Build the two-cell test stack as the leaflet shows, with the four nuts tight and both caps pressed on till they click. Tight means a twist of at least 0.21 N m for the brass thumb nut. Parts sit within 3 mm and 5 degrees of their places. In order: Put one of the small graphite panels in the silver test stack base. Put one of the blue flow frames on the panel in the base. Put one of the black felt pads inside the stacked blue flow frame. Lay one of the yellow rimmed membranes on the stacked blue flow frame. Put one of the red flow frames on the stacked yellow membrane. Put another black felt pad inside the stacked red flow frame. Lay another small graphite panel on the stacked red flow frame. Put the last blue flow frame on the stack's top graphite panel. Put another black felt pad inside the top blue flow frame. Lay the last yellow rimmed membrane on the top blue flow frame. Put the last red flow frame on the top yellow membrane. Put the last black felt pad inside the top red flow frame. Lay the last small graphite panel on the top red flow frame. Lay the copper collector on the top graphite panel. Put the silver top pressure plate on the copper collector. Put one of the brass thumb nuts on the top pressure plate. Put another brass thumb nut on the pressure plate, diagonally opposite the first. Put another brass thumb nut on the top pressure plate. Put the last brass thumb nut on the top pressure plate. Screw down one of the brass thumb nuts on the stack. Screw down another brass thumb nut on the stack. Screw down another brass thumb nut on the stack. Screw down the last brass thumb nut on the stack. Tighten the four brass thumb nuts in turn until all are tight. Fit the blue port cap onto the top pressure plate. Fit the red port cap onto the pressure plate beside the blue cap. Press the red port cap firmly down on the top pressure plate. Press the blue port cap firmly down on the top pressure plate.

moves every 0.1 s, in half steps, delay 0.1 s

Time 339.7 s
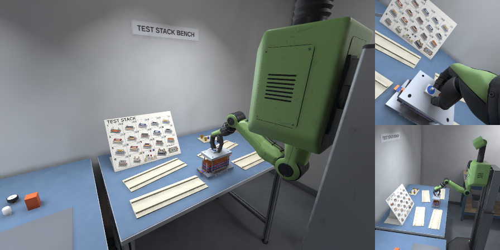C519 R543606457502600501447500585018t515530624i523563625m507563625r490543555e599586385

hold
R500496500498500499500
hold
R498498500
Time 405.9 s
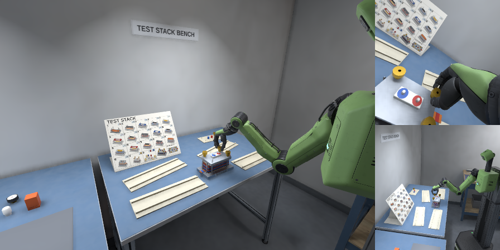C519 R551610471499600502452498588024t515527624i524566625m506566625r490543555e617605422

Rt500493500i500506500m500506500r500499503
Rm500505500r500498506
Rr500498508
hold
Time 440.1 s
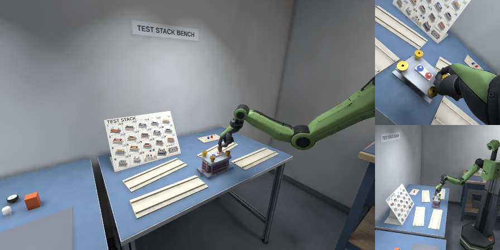C519 R558607458519595477439530574000t533578594i529599624m505540564r490537559e631573425

R498498525500510500500i500510497
R517498529500520500500
R531500526500526500500i499508497
R541500517500524500500i495504499
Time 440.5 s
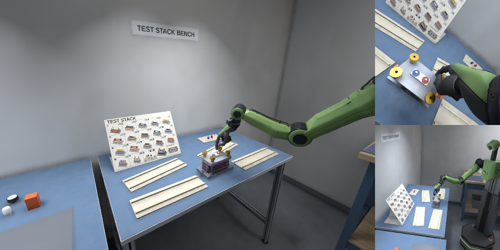C519 R559607463516595475448530580000t533578594i534613619m505540564r490537559e631572427

R546500502500516500500i493499501
R531500484500504500500i495495503
R508498473500490500500i498496502
R483500471500480500500i500498501
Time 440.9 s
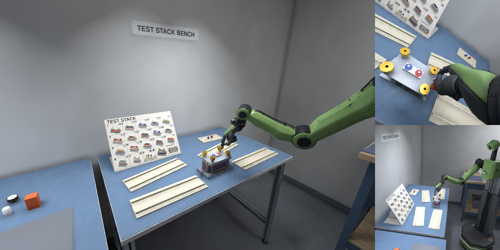C519 R566607461515596475450530582000t533578594i527611621m505540564r490537559e636576427

R468502477500476500500i502499500
R457502483500478500500i505499500
R450502489498482500500i510502499
R453502493500488500500i511508498
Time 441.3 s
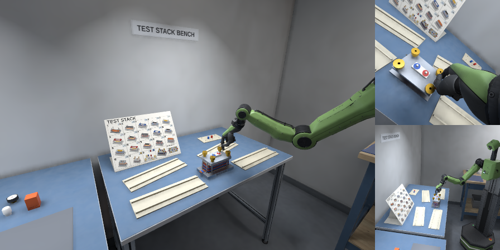C519 R561606458519595477441530575000t533578594i521596625m505540564r490537559e632574425

Ri508511497
Ri506508497
R504498501i501503499
R504496501
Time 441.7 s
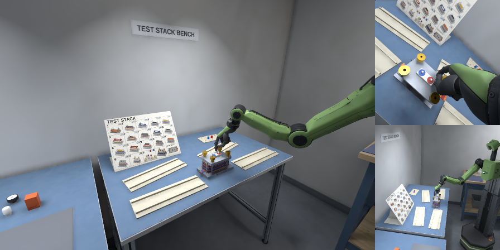C519 R557607459519595477438530573000t533578594i531610621m505540564r490537559e629572425

R502500510500506500500i498500500
R502504524500512500500
R515504529500518500500
R531500526500524500500
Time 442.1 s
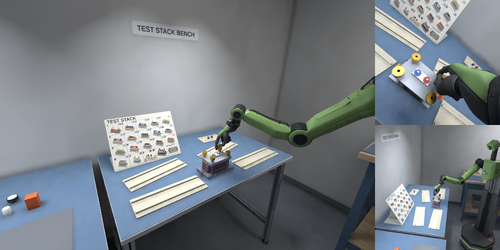C519 R558607462517595476444530578000t533578594i532611620m505540564r490537559e630572427

R542498513500522500500i497499501
R540500497500516500500i496497502
R526500481500502498500i497496502
R506500474500490498500i499498501
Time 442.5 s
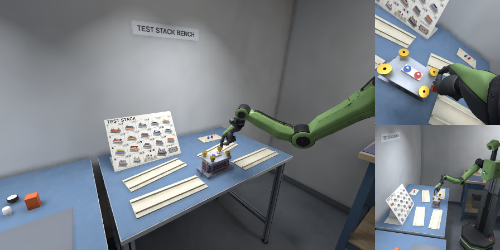C519 R566607462515595474453530583000t533578594i528611621m505540564r490537559e636575427

R483500473500480500500i500499500
R468500477500474500500
R457500483500476500500i504500500
R449500494500484500500i508505499
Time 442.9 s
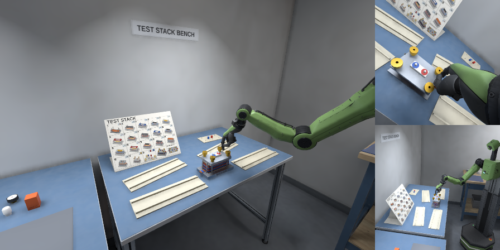C519 R563607459519595477442530576000t533578594i520599624m505540564r490537559e633575425

R462502511500498500500i508509498
R487504530500512500500i506511497
R520504534500522500500i505508497
R543502527500528500500i502508497
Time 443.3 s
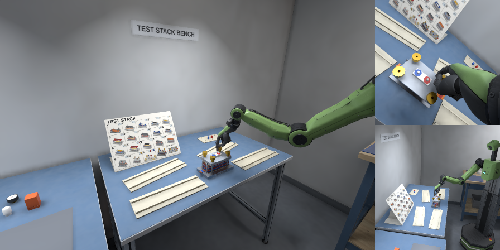C519 R559607462517595475446530578000t533578594i535608622m505540564r490537559e631572427

R542496521500524500500i497507497
R529486518500516498500i494502499
R513476511500510500500i496498501
R500470502500502500500i496495502
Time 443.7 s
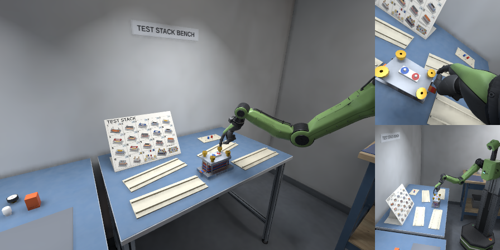C519 R565605465513596474456530585000t533578594i532616618m505540564r490537559e634573429

R500474475500490500500i497494503
R505482450500480500500
R508492437500472500500i499498501
R507496435500468498500
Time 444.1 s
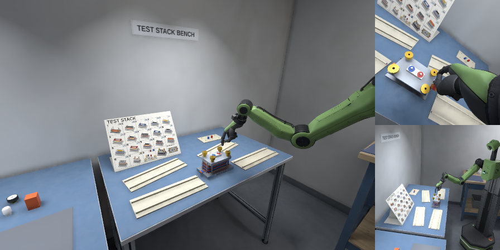C519 R566601457517596476445529579000t533578594i529610621m505540564r490537559e635576425

R506506437500468498500
R505512441500470500500
R503520462500480500500
R503524485
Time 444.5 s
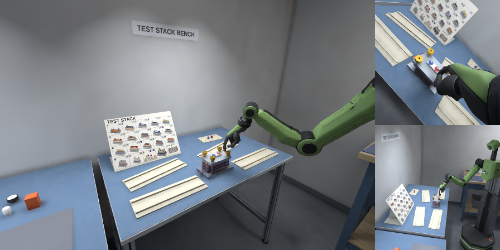C519 R567603446521596480430529566000t533578594i529610621m505540564r490537559e637580419

R501524498
R500518502500502500500
R499510513500508500500
R502502524500516500500
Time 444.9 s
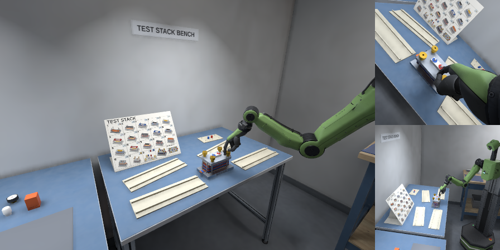C519 R567607447521595479432530567000t533578594i529610621m505540564r490537559e638581418

R513498528500522500500
R529500526500526500500
R539500516500524500500
R542500502500518498500i496497502
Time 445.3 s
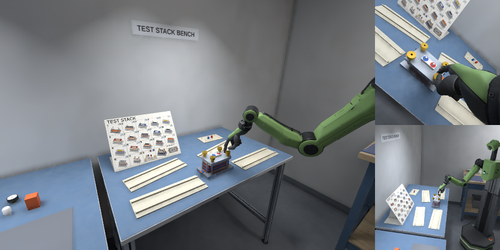C519 R571607451517596476444529577000t533578594i530614619m505540564r490537559e642582422

R527500485500502498500i497496502
R509500475500488500500i499498501
R487500472500478500500i500499500
R471500474500472500500i502499500
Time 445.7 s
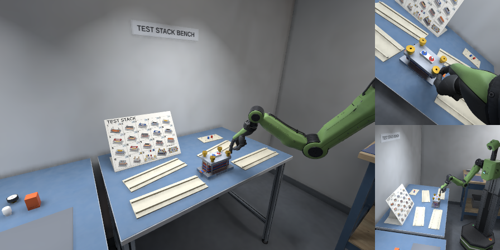C519 R575607448519595477440530574000t533578594i523609622m505540564r490537559e644584420

R459500481500476500500
R451502491500482500500i510504499
R459502508500496500500i508506498
R481504525500510500500i505507498
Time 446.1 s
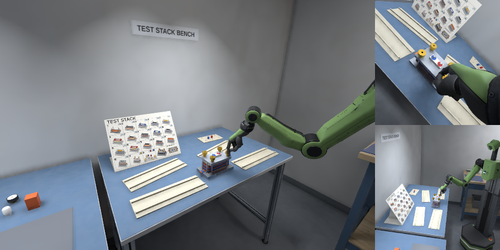C519 R568607446521595479432530567000t533578594i529605623m505540564r490537559e639581419

R511500530500520500500i501506498
R531498526500526502500i499506498
R540498513500524500500i495503499
R539500501500516498500
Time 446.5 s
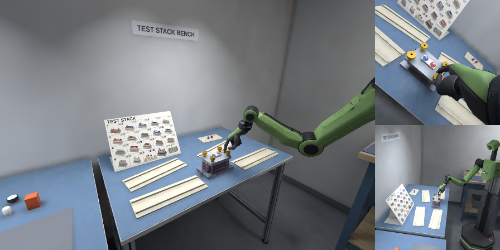C519 R571607451517596476444530577000t533578594i532616619m505540564r490537559e642582422

R525502486500502500500i496497502
R509500475500488500500i498497502
R489500472500478500500i500498501
R471500474500472500500
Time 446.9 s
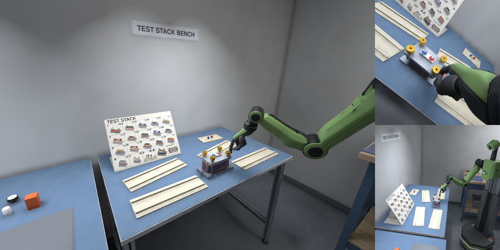C519 R575607448519595477440530574000t533578594i522611621m505540564r490537559e644584420

R459500481500476500500i505499500
R450500489498482500500i509502499
R456502504500494500500i509508498
R475504524500508500500i508511497
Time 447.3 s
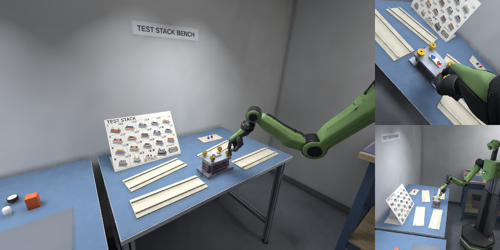C519 R568607446521595479432530567000t533578594i527601624m505540564r490537559e639581418

R506502534500520500500i506509497
R531498528500526502500i504508497
R541498515500524500500i500507497
R539500501500516500500
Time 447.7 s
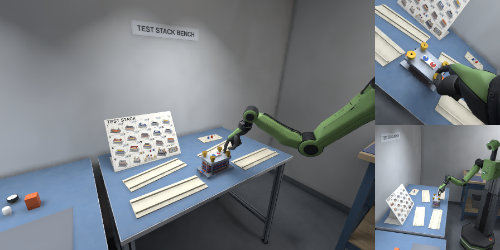C519 R571607451517595476444530577000t533578594i536617618m505540564r490537559e642582422

R525502486500502500500i497500500
R511500475500488500500i499499500
R489500472500478498500i498497501
R470500470500472498500i499494503
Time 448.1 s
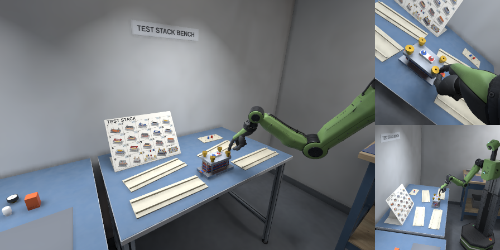C519 R575607448519595477440530575000t533578594i526621616m505540564r490537559e644584420

R457498475500474500500i503491504
R452500480500480502500i509489506
R458500479498484500500i515489506
R474500475i515485507
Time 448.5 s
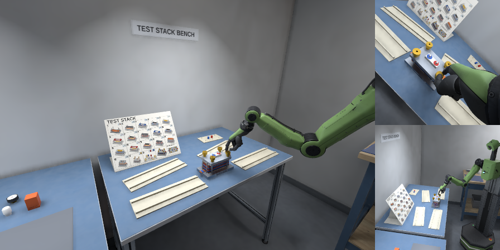C519 R568607448521595479433530568000t533578594i526618618m505540564r490537559e639581419

Ri508486505
R503498497500498502500i501498501
Ri498503499
hold
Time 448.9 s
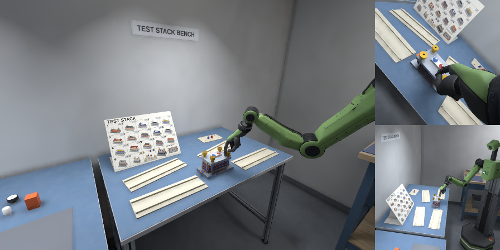C519 R568607446522595479431530566000t533578594i531607622m505540564r490537559e639582418

R496500499
Ri499501500
R501498506500502500500i499501500
R500498518500510500500
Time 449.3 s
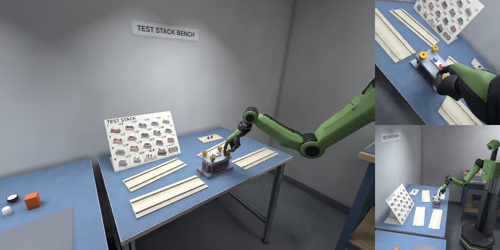C519 R568607446522595480431530566000t533578594i529610622m505540564r490537559e639581418

R504498526500518500500
R519500526500524500500
R534500521500526500500
R542500511500522498500
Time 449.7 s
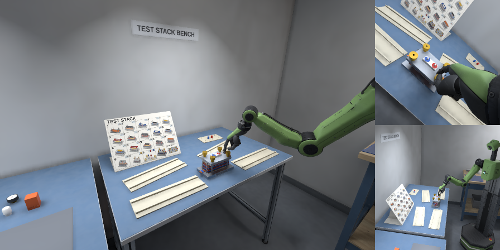C519 R570607451518596476442530576000t533578594i531614620m505540564r490537559e641581421

R535500494500510498500i496496502
R520500479500494500500i498496501
R497500472500482500500i500499500
R479502472500474500500
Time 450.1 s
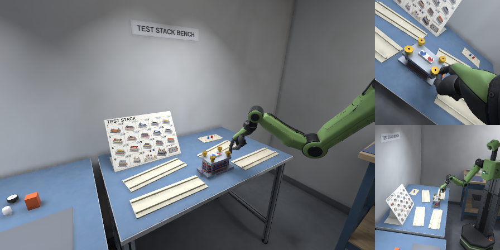C519 R575607448519595477441530575000t533578594i524609621m505540564r490537559e644584420

R466500477500474500500i503501500
R453502484498478500500i509502500
R452502497i511505499
R464504515500502500500i510514496
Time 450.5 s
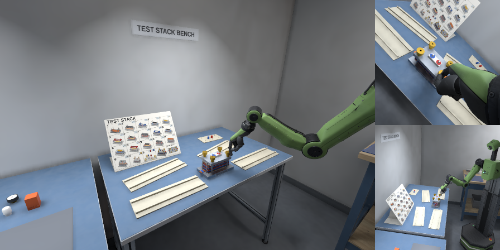C519 R569607445521595479432530567000t533578594i528600625m505540564r490537559e639582418

R493504530500516500500i506513495
R524500531500524500500i500505498
R537498518500524500500i498501500
R538498503500520500500i497497501
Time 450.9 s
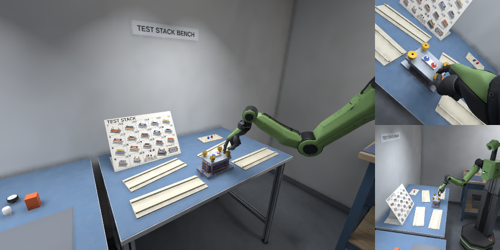C519 R571607451518595476443530576000t533578594i532615619m505540564r490537559e641581422

R529500491i496494502
R516502480500494500500i497495502
R498500474500482500500
R479500472500474500500i500499501
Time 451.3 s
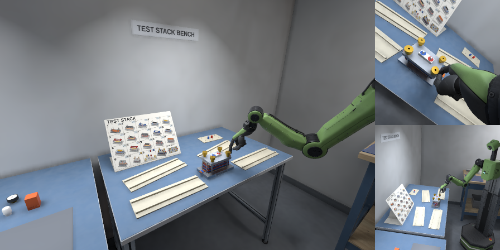C519 R575607448518595476442530575000t533578594i525610621m505540564r490537559e644584420

R463498476500474500500i502499500
R456500486500478500500
R454502498i508508498
R467502518500502500500i507510497
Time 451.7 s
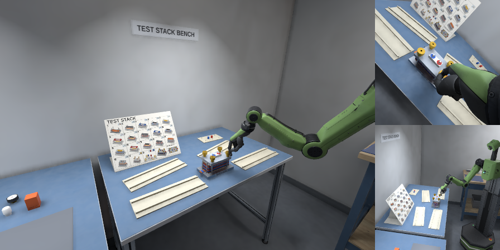C519 R569607445522595479432530567000t533578594i527600624m505540564r490537559e639582418

R495502532500516500500i505509497
R522500532500524502500i502505498
R536498520500526500500
R541498507500520500500i497500500
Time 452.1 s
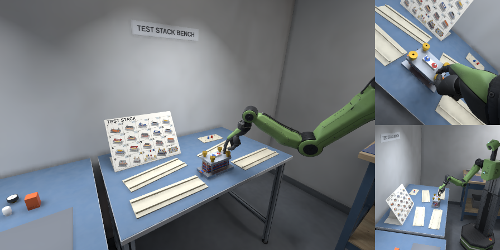C519 R570607451518595476442530576000t533578594i533615619m505540564r490537559e641581421

R533500492i496497501
R520502479500496500500i496496502
R500500473500482498500i497497501
R479500472500474498500i498497502
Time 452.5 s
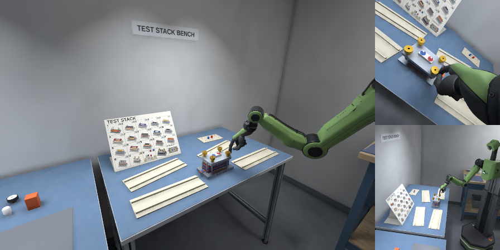C519 R575607448519595477441530575000t533578594i525612620m505540564r490537559e645584420

R464500478500474500500i501496502
R453502484499478502500i509498501
R453502495498488500500i512502500
R466502512498504500500i512512497
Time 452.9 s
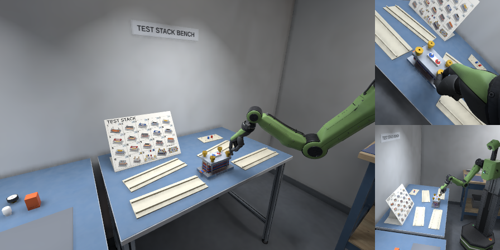C519 R570607446521595479433530568000t533578594i524594626m505540564r490537559e640582418

R486504526500514500500i507515496
R501504522i504515495
R507500513500504500500i502511496
Ri499507497
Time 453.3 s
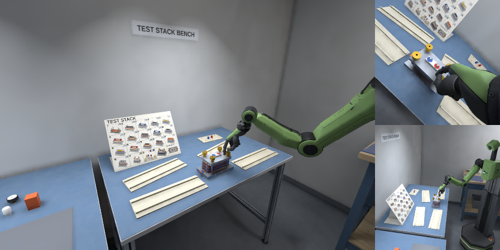C519 R568607449520595477437530571000t533578594i534612620m505540564r490537559e639581420

R502498501i497504498
R509500504500506500500i496501500
R527500510500518500500i497498501
R534496515500524500500i497498501
